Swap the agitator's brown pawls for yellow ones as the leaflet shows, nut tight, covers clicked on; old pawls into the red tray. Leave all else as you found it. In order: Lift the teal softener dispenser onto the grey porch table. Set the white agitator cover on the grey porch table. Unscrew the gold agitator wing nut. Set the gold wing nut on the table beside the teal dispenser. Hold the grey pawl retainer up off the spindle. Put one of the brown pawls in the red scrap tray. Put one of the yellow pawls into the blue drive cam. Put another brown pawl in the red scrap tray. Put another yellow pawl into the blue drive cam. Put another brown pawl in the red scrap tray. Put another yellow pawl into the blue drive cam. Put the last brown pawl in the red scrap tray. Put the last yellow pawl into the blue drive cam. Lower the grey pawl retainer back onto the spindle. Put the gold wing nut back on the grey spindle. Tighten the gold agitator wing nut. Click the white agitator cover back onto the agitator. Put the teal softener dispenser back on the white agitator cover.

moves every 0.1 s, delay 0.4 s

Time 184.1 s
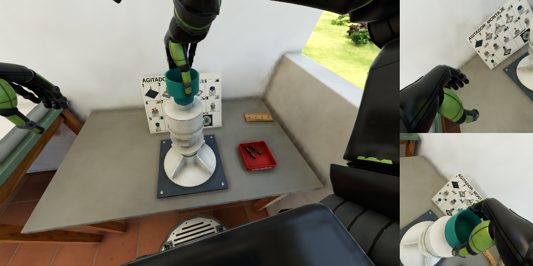C550 R487544330500600500459500591078t515501625i521597627m504593626r487593622l473594607e574507310 L418550304499600501509501400061t515491624i522415626m504415626r488415622l472413609e369533231

R501504500
R501504500
R501504499
R501504499
R501504499t501530499i499486502m500484499
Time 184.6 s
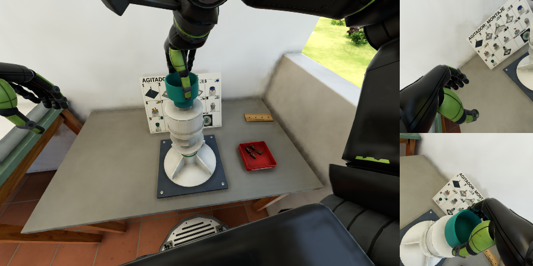C550 R487547329500600500459500591078t515501625i521597627m504593626r487593622l473594607e574507311 L418550304499600501509501400061t515491624i522415626m504415626r488415622l472413609e369533231

R502504500
R502504500
R502504499
R502506499
R502508500
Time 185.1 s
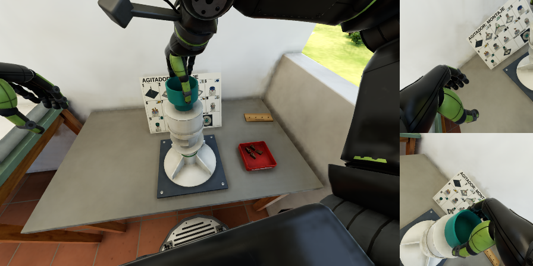C550 R487550329500600500458500591078t515501625i521597627m504592626r487593622l473594607e574508312 L418550304499600501509501400061t515491624i522415626m504415626r488415622l472413609e369533231

R502509500
hold
R503509501
Rt502534499m501489499
hold
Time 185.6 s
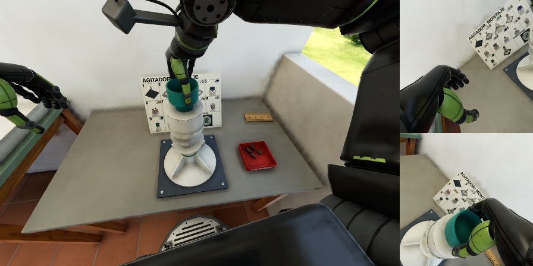C550 R487550330499600501459499591078t515501625i521596627m503592626r487593622l473594607e574509312 L418550304500600501509501400061t515491624i522415626m504415626r488415622l472413609e369533232

R501500501500500500500
hold
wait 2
L501499499
R501499500500500500500
hold
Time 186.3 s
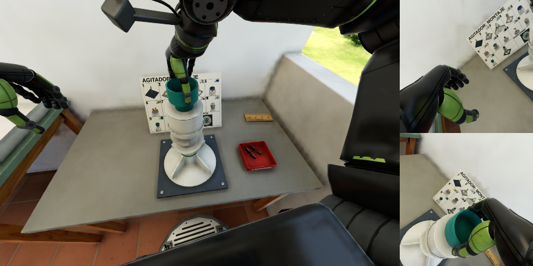C550 R487550330499600501458499591078t515501625i521596627m504593625r487593622l473594607e574509312 L418550304499600501509501400061t515491624i522415626m504415626r488415622l472413609e369533231

hold
hold
hold
hold
R501499500500500500500
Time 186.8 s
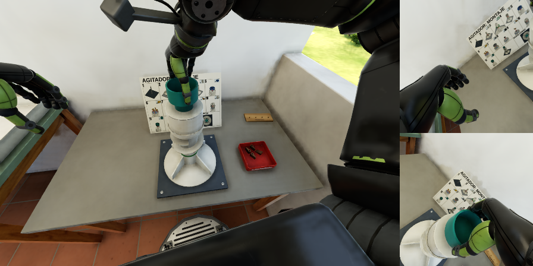C550 R487550330500600500459500591078t515501625i521596627m504593625r487593622l473594607e574509312 L418550304500600501509501400061t515491624i522415626m504415626r488415622l472413609e369533231

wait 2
R502501499t500520501i500492502m500492500
R502506499t500503500i500499500m500499500
R502509499t500498500i500501500m500502500r500502500l500502500
R502509499t500497500i500502499m500504500r500504500l500504499
Rt500495500i500503499m500510500r500509500l500507497
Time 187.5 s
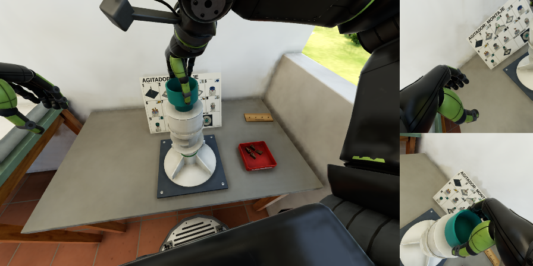C550 R487550330500600500458500591078t516501625i521596627m504593625r487593622l473594607e574509312 L418550304500600501509501400061t515491624i522415626m504415626r488415622l472413609e369533231

Rt500494499i500502499m500510500r500509500l500508496
Rt500496499i500504499m500506500r500507500
Rt500498499i499505498
Ri499505498l499500500
Ri499505499m501500500
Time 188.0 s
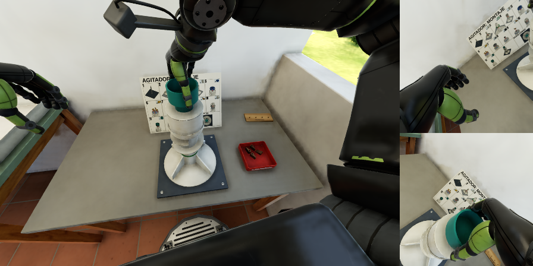C550 R486552329499600501458499591094t515492624i521602626m503600626r487599622l473599605e574510312 L418550304500600501509501400061t515491624i522415626m504415626r488415622l472413609e369533231

R501496499
R501486499t500501501i500504499
R504477499i501500501
R511474501i501496502
R523477504
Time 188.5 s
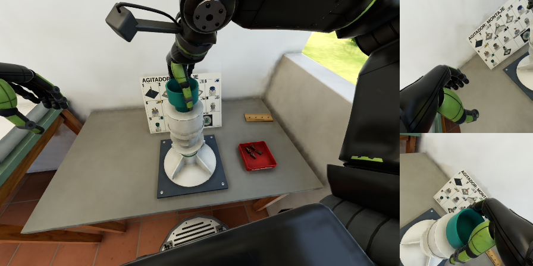C550 R487553329500600500459500591096t515489623i520606624m504604626r487604622l472603603e574510312 L418550304500600501509501400061t515491624i522415626m504415626r488415622l472413609e369533231

R538488508
R549496510e542514487
R552500510
R550500509
R550500510
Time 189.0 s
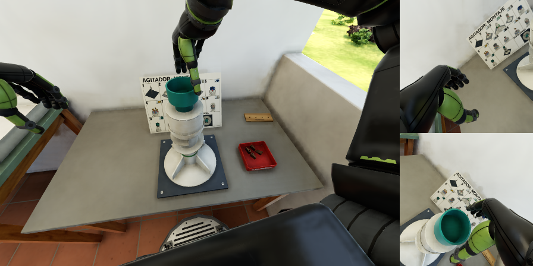C550 R494542331500600500458500591096t515490624i521604625m504604626r487604622l472603603e578508310 L418550304500600501509501400061t515491624i522415626m504415626r488415622l472413609e369533231

R550500510
R550499510
R550499510e529521478
R549499509e525519478
R547499508e521519480
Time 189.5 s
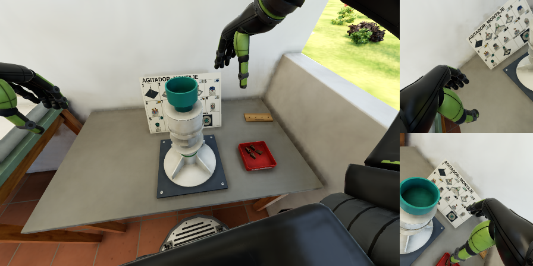C550 R521542337499600500458499591096t515490624i521604625m504604626r487604622l471603603e600519302 L418550304500600501509501400061t515491624i522415626m504415626r488415622l472413609e368533231

R543499507
R536499505
R527499504
R517499502
R507499501
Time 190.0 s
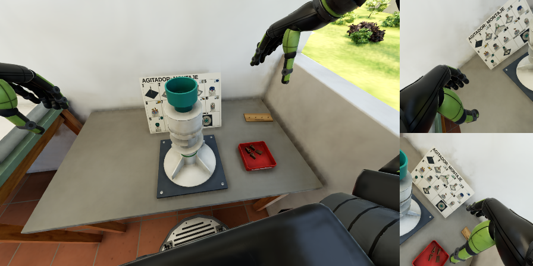C550 R548542342499600500458500591096t515490624i521604625m504604626r487604622l471603603e615532291 L418550304499600501509501400061t515491624i522415626m504415626r488415622l472413609e368533231

hold
hold
hold
hold
hold
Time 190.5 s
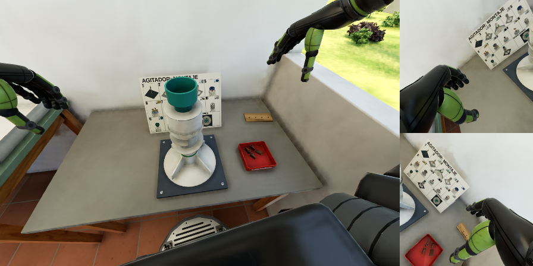C550 R559542344499600500458500591096t515490624i521604625m504604626r487604622l471603603e619537286 L418550304499600501509501400061t515491624i522415626m504415626r488415622l472413609e368533231

R498500499
hold
hold
hold
hold
hold
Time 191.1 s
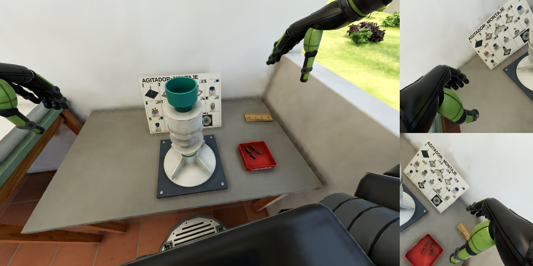C550 R558542344500600500458500591096t515490624i521604625m504604626r487604622l471603603e619537286 L418550304499600501509501400061t515491624i522415626m504415626r488415622l472413609e368533231

hold
hold
hold
hold
hold
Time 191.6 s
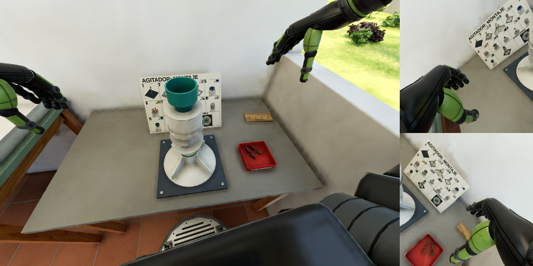C550 R558542344500600500458500591096t515490624i521604625m504604626r487604622l471603603e619537286 L418550304499600501509501400061t515491624i522415626m504415626r488415622l472413609e368533231

hold
hold
hold
hold
hold
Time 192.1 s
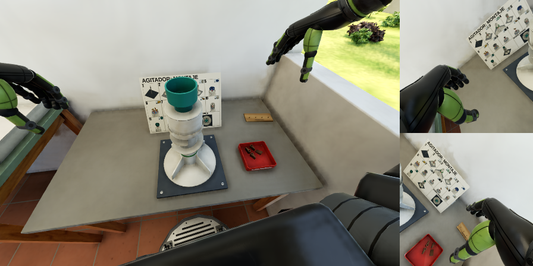C550 R558542344500600500458500591096t515490624i521604625m504604626r487604622l471603603e619537286 L418550304499600501509501400061t515491624i522415626m504415626r488415622l472413609e368533231

done
